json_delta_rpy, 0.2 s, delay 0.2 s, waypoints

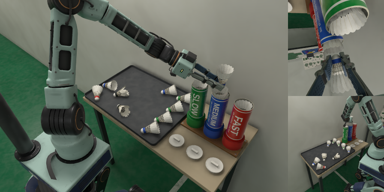R 493 -343 297, 23 -87 -43, 97 26 0, 25. Camera -214 -517 845, 60 46 -66, 56 -82 -6

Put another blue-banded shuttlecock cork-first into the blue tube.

{"arm": {"position": {"x": -0.2, "y": 0.1, "z": 0.2}, "rotation": {"roll": 0.2, "pitch": 0.1, "yaw": -0.1}, "grip": 0.54}}
